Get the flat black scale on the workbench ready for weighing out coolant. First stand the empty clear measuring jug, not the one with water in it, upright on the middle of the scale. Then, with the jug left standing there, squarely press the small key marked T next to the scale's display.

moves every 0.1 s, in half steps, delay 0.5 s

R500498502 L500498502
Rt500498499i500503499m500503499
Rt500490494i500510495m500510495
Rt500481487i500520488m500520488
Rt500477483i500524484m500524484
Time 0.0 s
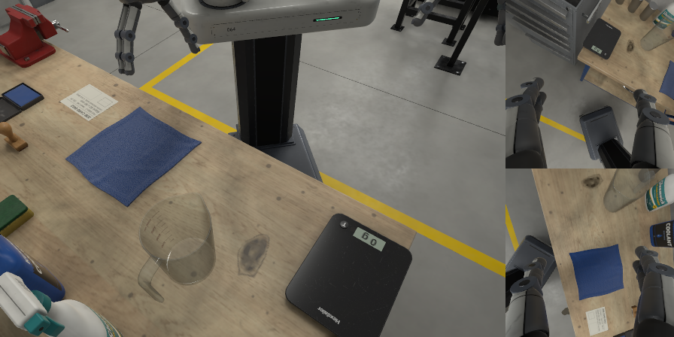C552 R457580382509594468431482430126t500425646i512574647m488574647e458533424 L588569380476584451403484520126t500575645i512426647m488426647e594529431

Rt500482485i500520486m500520486
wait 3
R500498498t500500501i500499500m500499500
R501502487498506498500t500509508i500490506m500490506
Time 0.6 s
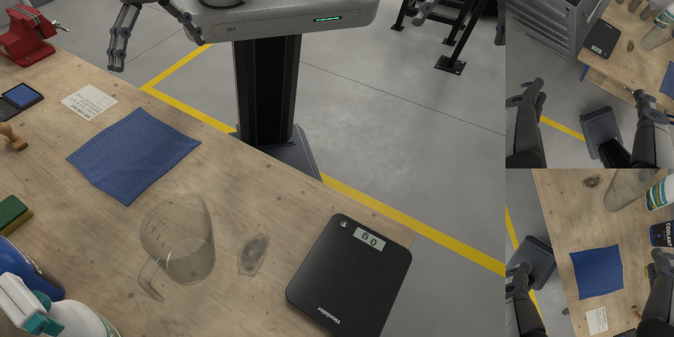C552 R457580382509594468431482430126t500403630i512597633m488597633e458533424 L588569380476584451403484520126t500575645i512426647m488426647e594529431

R504508471497512495500t500512510i500487508m500487508
R505514448494518493500t500512509i500487508m500487508
R507520429492524492500t500512509i500488508m500488508
R509524420491528488500t500502502i500499501m500499501
R508524416491530488500t500511506i500493504m500493504
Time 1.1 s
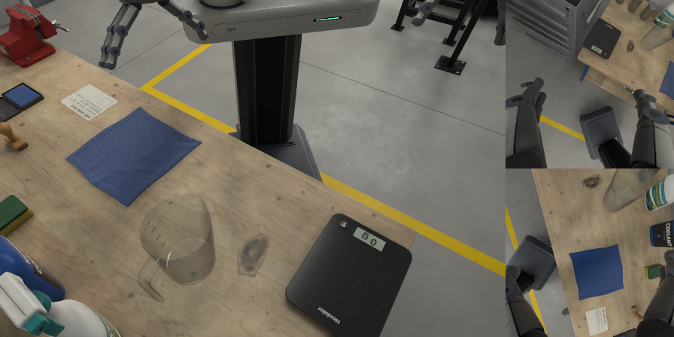C552 R457581381508594467430482431126t500400628i512598631m488598631e458533423 L589569381476584451403484520126t500575645i512426647m488426647e594529432

R507524412491532488500t500504503i500496503m500496503
R509526412489532488500t500509504i500492504m500492504
R510526414489532488500t500498500i500499501m500499501
R510526416489530488500t500506503i500494503m500494503
R508528416489530488500t500514506i500488505m500488505
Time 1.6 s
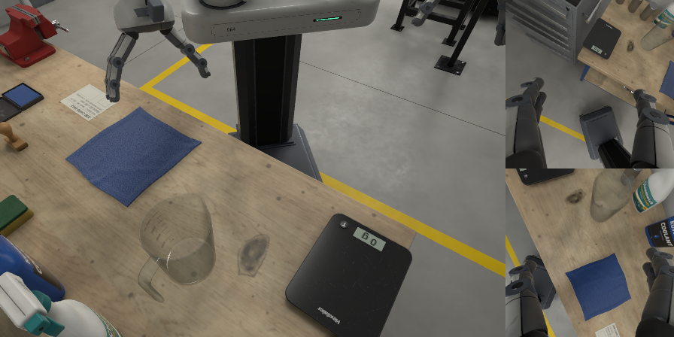C552 R459587362508591460415486449126t500414639i512586639m488586639e459538410 L589569380476584451403484520126t500575645i512426647m488426647e594529432

R507532419489530488500t500498499i500501500m500501500
R507538423489528488500i500505498m500505498
R507542431492526490500
R503536450494520493500
R502526471495512495500
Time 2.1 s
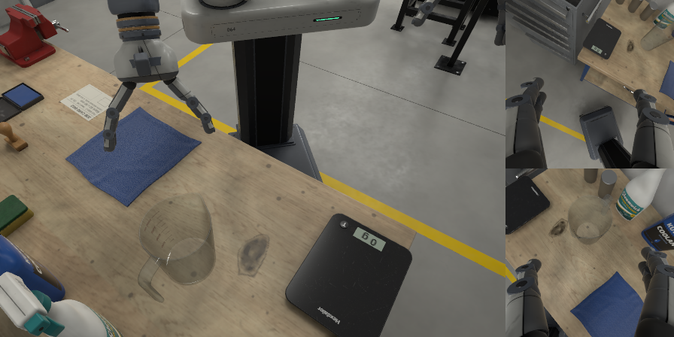C552 R461595338505587451403493477126t500424644i512576644m488576644e461546393 L589569380476584451403484520126t500575645i512426647m488426647e594529432

R501514487
R501508496498502498500
hold
hold
hold
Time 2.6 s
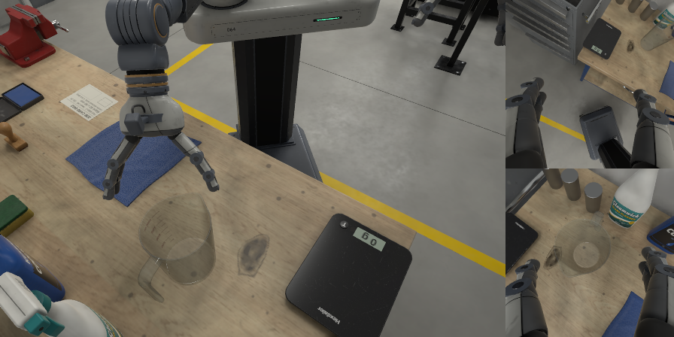C552 R462605322501583445400500497126t500417641i512581643m488581643e464555381 L589569380476584451403484520126t500575645i512426647m488426647e594529432

hold
hold
R498494502
hold
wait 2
R510510498
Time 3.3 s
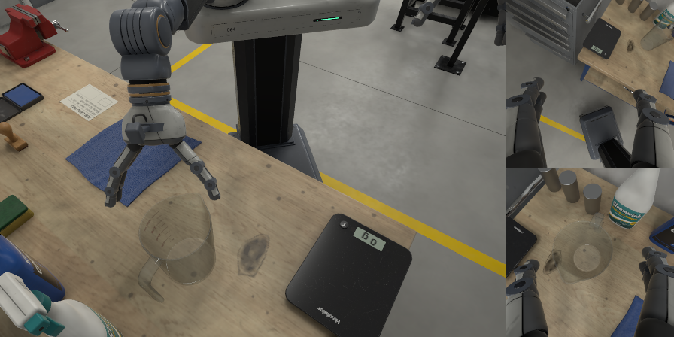C552 R462606321501583444400500498126t500417641i512581643m488581643e464557380 L589569380476584451403484520126t500575645i512426647m488426647e594529432

R519524492t500506504i500495503m500495503
R521540483
R515548474t500506503i500494503m500494503
R508544474i500497501m500497501
R503534479t500510503i500492503m500492503
R502516489t500499500i500499501m500499501
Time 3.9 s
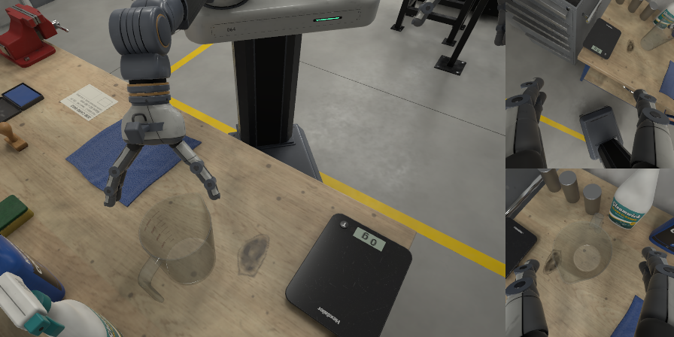C552 R463607321501583444400500498126t500417641i512581643m488581643e465559379 L589569380476584451403484520126t500575645i512426647m488426647e594529432

Rt500499500
R498496502500502502500
Rt500503500i500496500m500496500
R500498502500500500500t500505500i500495500m500495500
Rt500505500i500495500m500495500
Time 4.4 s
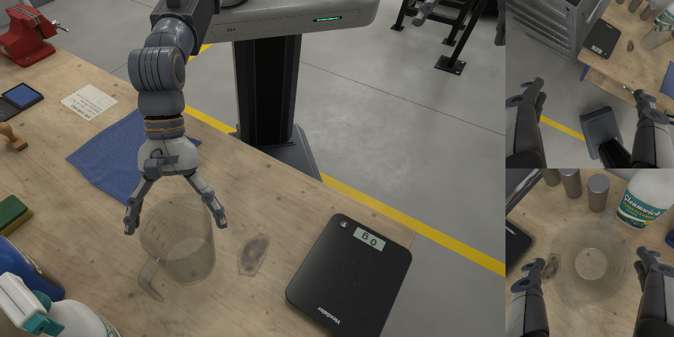C552 R466618314501583444400500498126t500428646i512573647m488573647e467567373 L589569380476584451403484520126t500575645i512426647m488426647e594529432

Rt500504500i500496500m500496500
Rt500504500i500496500m500496500
Ri500496500m500496500
Rt500503500i500496500m500496500
Rt500503500i500496500m500496500
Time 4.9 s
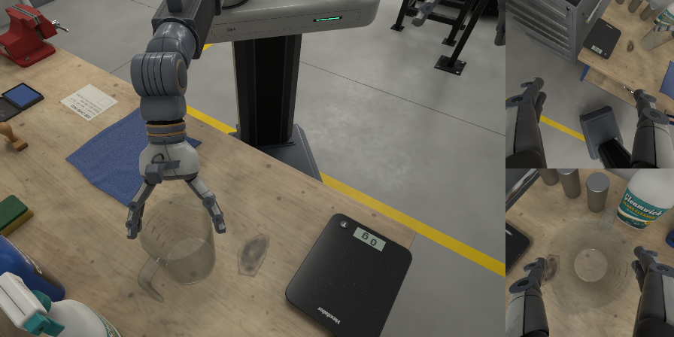C552 R466619314501583444400500498124t500429646i512570647m488570647e467567373 L589569380476584451403484520126t500575645i512426647m488426647e594529432

Rt500498500i500501500m500496500
Rt500510503i500492502m500492502
Rt500524504i500482503m500483503
Rt500536502i500473503m500475503
Ri500474502m500474502
Rt500534501i500472502m500473502
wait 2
R498486502
R498472502
R500458502
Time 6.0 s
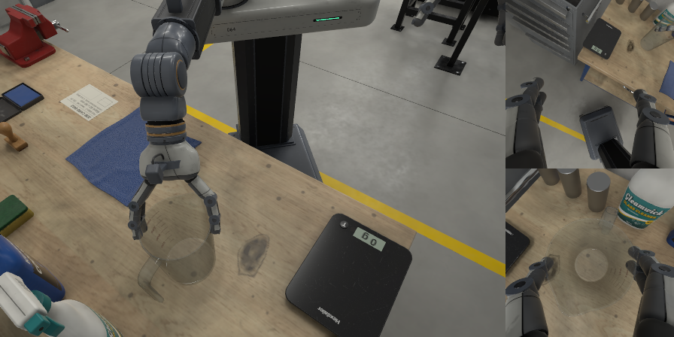C552 R466619314501583444400500498110t500436647i512564647m488563647e467567373 L589569380476584451403484520126t500575645i512426647m488426647e594529432

R501450504
R501454504
R500466502
R500480502
hold
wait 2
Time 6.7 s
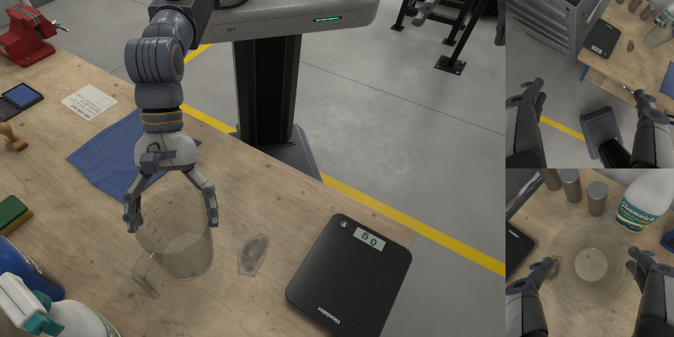C552 R466610314501583444400500498110t500436646i512564647m488563647e467560373 L589569380476584451403484520126t500575645i512426647m488426647e594529432

R518496498
R540494495500498500500
R568494493
R588494491498496500500
R602494488498496500500
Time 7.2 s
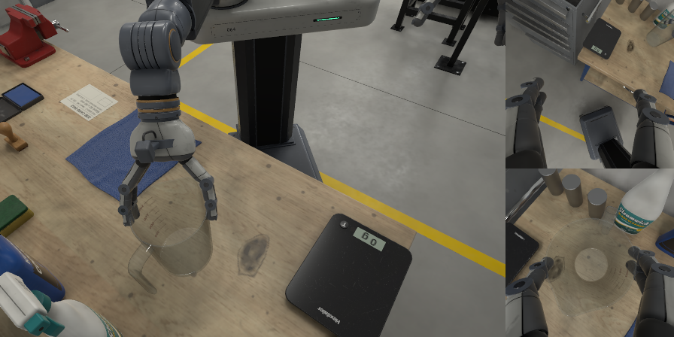C552 R466607314501583444400500498110t500437646i512564647m488563647e467558373 L589569380476584451403484520126t500575645i512426647m488426647e594529432

R606494487500496498500
R608494486500494498500
R608492486
R608492488500496500500
R608492488500494500500
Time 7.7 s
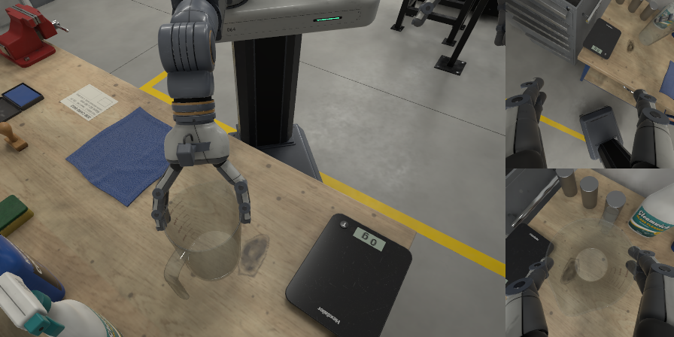C552 R485607311502583444400499496110t500437646i512564647m488563647e482558371 L589569380477584451403484520126t500575645i512426647m488426647e594529432

R608494486500494498500
R606494487498496498500
R606494487498496498500
R600498488500496500500
R572518492500496500500
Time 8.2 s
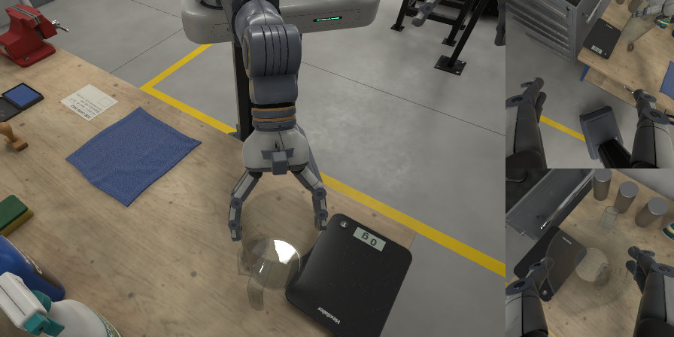C552 R514606307504583444400499492110t500437646i512564647m488563647e506557365 L589569380476584451403484520126t500575645i512426647m488426647e594529432

R540536497
R515536501
R502526502
R498514502
hold
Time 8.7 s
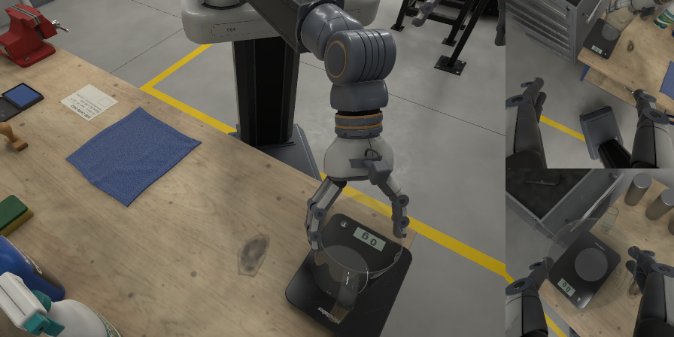C552 R540608303506583444401500488110t500437646i512564647m488563647e527558360 L589569380476584451403484520126t500575645i512426647m488426647e594529432

hold
Rt500516502i500485502m500486502
Rt500500501i500500501m500500501
Rt500499500i500502500m500502500
Rt500498500i500503500m500503500
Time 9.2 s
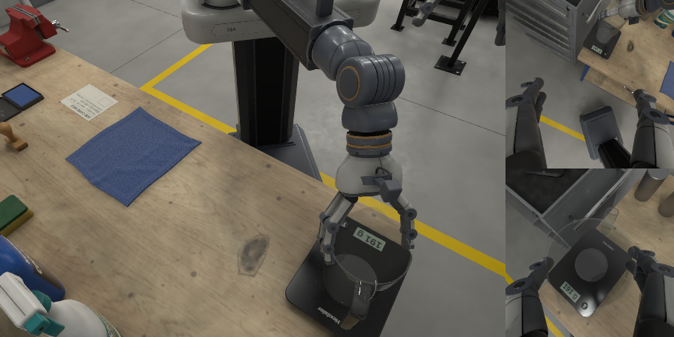C552 R542614302507583444401500488110t500437646i512564647m488563647e529563360 L589569380476584451403484520126t500575645i512426647m488426647e594529432

Rt500498500i500503500m500503500
Rt500495501i500507500m500507500
Rt500493500
Ri500503500
hold
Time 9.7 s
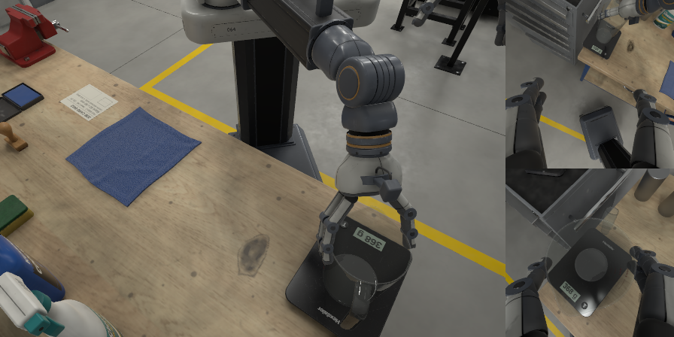C552 R542614303507583444401500488115t500434646i512566647m488565647e529563360 L589569380476584451403484520126t500575645i512426647m488426647e594529432

hold
hold
hold
R498484511t500494497i500506497m500506497
R497468521
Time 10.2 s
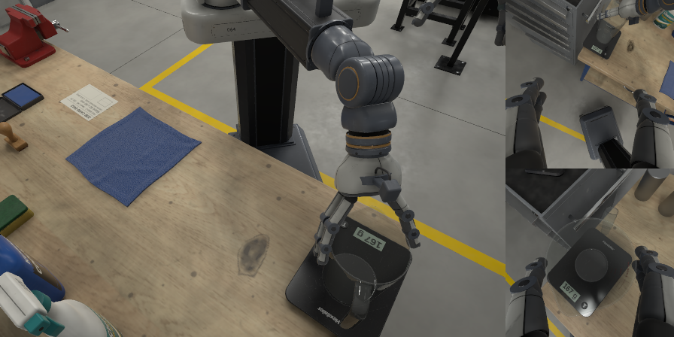C552 R542614303507583444401500488126t500426646i512573647m488573647e529564360 L589569380476584451403484520126t500575645i512426647m488426647e594529432

R497452531
R494446538
R489456552505506503500
R481474564509510504500t500508502i500495502m500496502
R474504567516516507500t500509502i500488502m500489502
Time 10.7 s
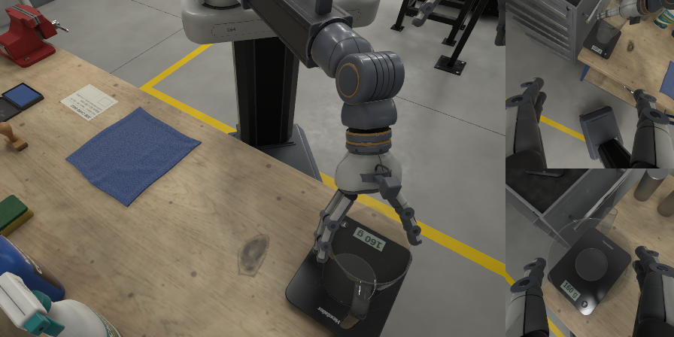C552 R541611304507583444401500488126t500422644i512577645m488576645e528561362 L589569380476584451403484520126t500575645i512426647m488426647e594529432

R468530569520522508500t500507502i500489502m500489502
R467546565521524510500t500503501
R469550562521524510500t500501501i500497501m500498501
R473554553523524509500t500511504i500490502m500490502
R478560542523524509500t500503500i500499500m500498500
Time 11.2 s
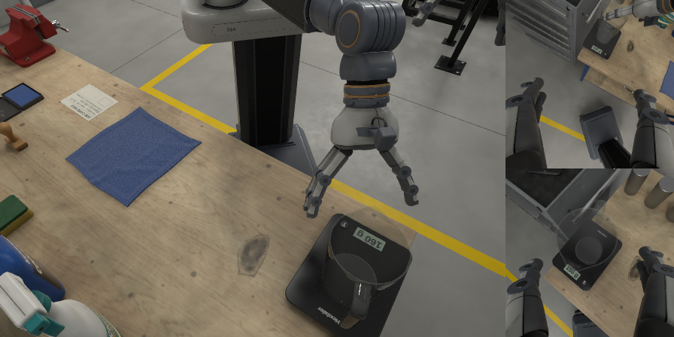C552 R538604318501586449400498495126t500426645i512574646m488574646e528553373 L589569380476584451403484520126t500575645i512426647m488426647e594529431

R487566523521522510500t500508502i500494501m500493501
R493568508518520508500t500498498i500505499m500505499
R500554498513516505500
R501536496509510502500
R501520496504504501500t500498499
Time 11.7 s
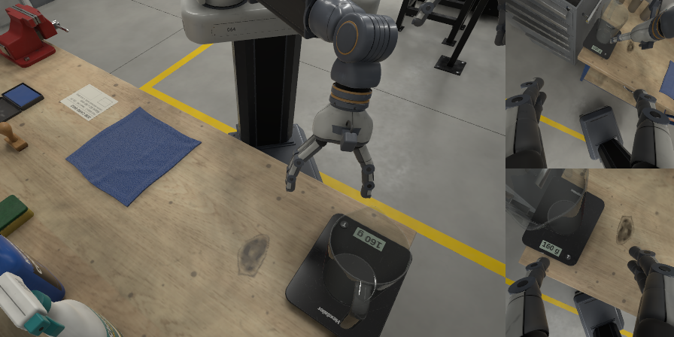C552 R530617333486593466401490514113t500433647i512563648m488563648e529560377 L589569380476584451403484520126t500575645i512426647m488426647e594529432

R500510498502502502500
hold
hold
hold
R498508500
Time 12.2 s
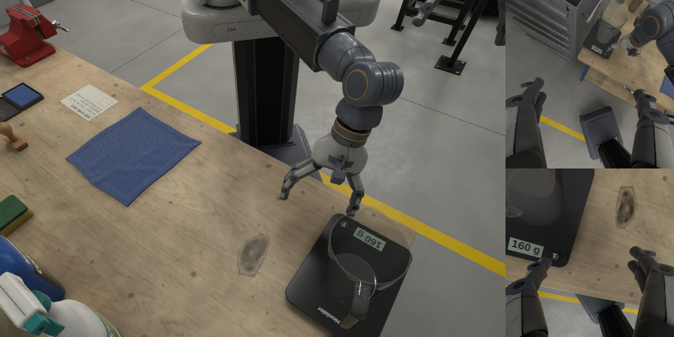C552 R529632334477595481405482526117t500432646i512566647m488566647e533572369 L589569380476584451403484520126t500575645i512426647m488426647e594529432

R496520501
R496528501
R496530501
R496526501
R498518500
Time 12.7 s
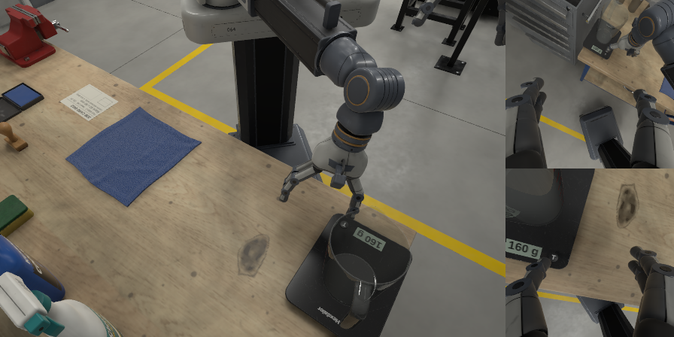C552 R529633334476595481405481526118t500432646i512566647m488567647e534572368 L589569380476584451403484520126t500575645i512426647m488426647e594529432

R498514502
R498514502
R500514502 L498498500
hold
R500512502
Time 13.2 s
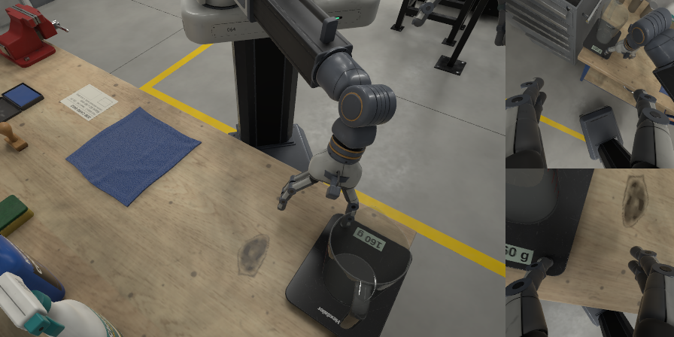C552 R529640334476595481405481526118t500432646i512566647m488567647e533579368 L589569380476584451403484520126t500575645i512426647m488426647e594529432

hold
R500508502
R500494502
R499476504
R497450515501494504500
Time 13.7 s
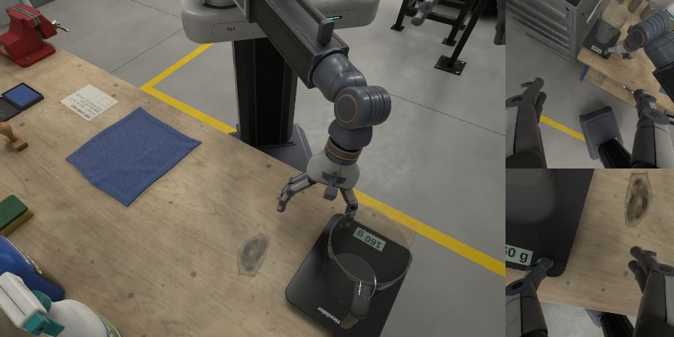C552 R528641334479596480405484526118t500432645i512566647m488567647e532580368 L588569381476584451403484520126t500575645i512426647m488426647e594529431

R490430529498490498500t500497500i500504500m500504500
R480426549493482495500t500490498i500511498m500510498
R471432566492476493500t500492499
R471438574492472492500t500494499
R472444570492474492500
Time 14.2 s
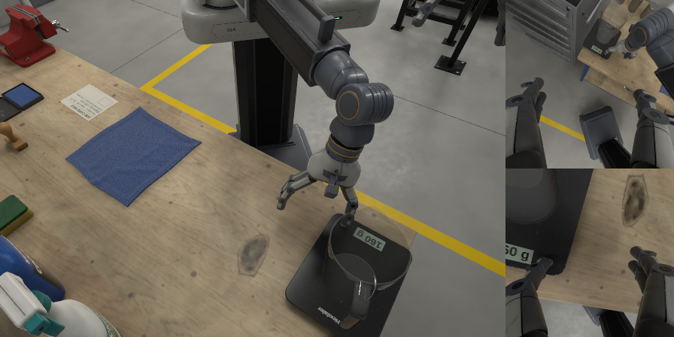C552 R528638334477596481405482526118t500432645i512566647m488567647e532578368 L589569380476584451403484520126t500575645i512426647m488426647e594529431

R477456554494480493500
R485470536497486497500m500501500
R494484518
R497494507
hold
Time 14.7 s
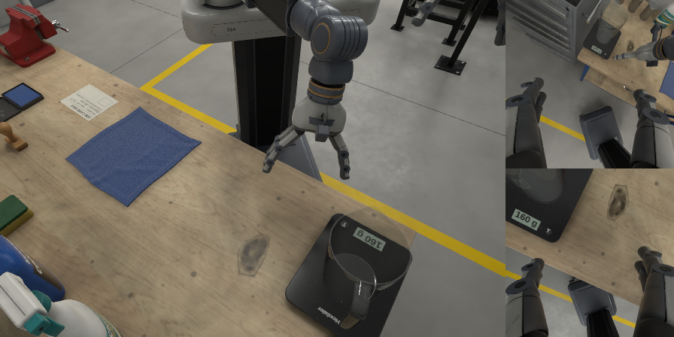C552 R522619350489595470401490505126t500422644i512577645m488576645e520562392 L589569380476584451403484520126t500575645i512426647m488426647e594528431

hold
hold
hold
hold
hold
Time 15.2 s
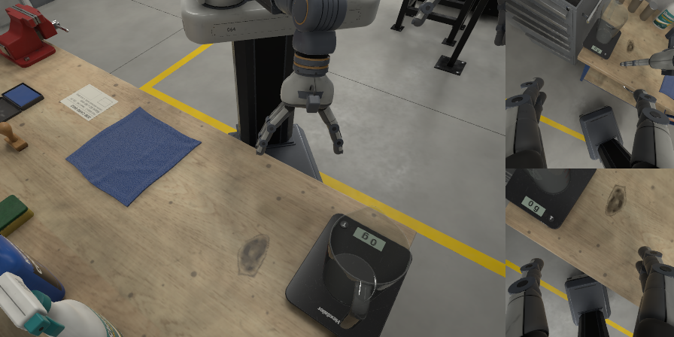C552 R521615355492595469400492499126t500422644i512577645m488577645e516559398 L589569380476584451403484520126t500575645i512426647m488426647e594529431

hold
hold
hold
hold
hold
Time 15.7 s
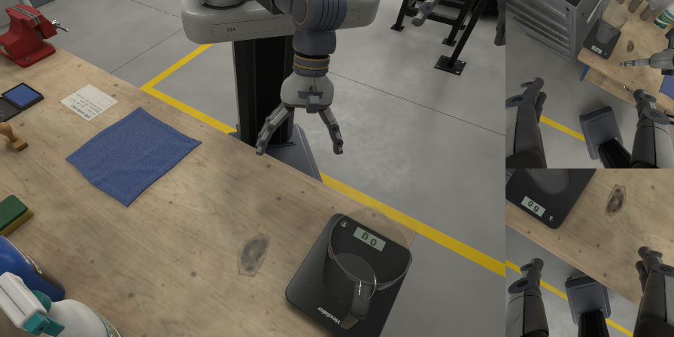C552 R521615355492595469400492499126t500422644i512577645m488577645e516559397 L588569380476584451403484520126t500575645i512426647m488426647e594529431

hold
hold
hold
hold
hold
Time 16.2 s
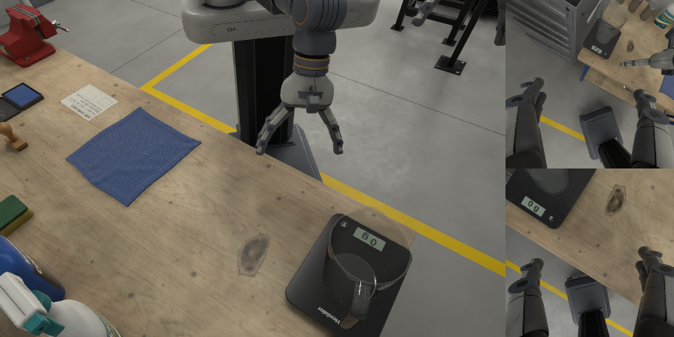C552 R521615355492595469400492499126t500422644i512577645m488577645e516559397 L588569380476584451403484520126t500575645i512426647m488426647e594529431

done
